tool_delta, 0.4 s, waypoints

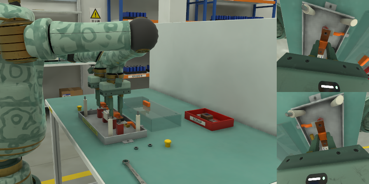R -87 309 995, 1 100 0, -89 1 -45, 25. L -157 308 1132, 0 100 0, 89 0 46, 25. Base. Camera 392, 0 22 97, 100 0 0

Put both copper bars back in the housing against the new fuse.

R501498510500500500475 L502501510500499500475 B500500501
